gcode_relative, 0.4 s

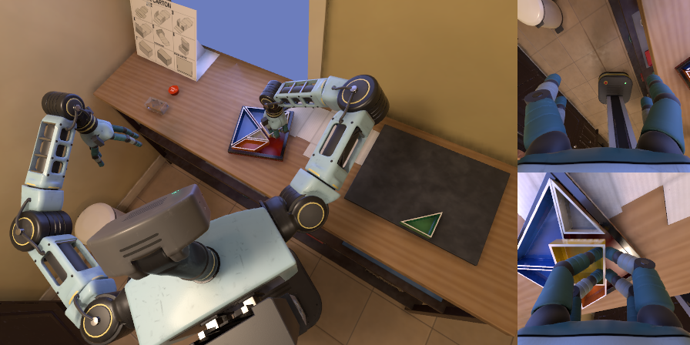R 455 -359 75, 7 0 -100, -100 -5 -7, 0, tips 18 -6 130, 19 7 130, -19 7 131, -19 -7 131. L 559 149 269, 0 0 -100, 0 -100 0, 112, tips 19 66 131, 19 -66 131, -19 -66 131, -19 66 131. Base. Camera -87 -140 963, 43 -8 -90, -47 -87 -15

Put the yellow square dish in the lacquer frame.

T1 G91 G1 X0.1 Y-0.3 Z-10.2 A-0.3 B2.3 C0.1 S0.6
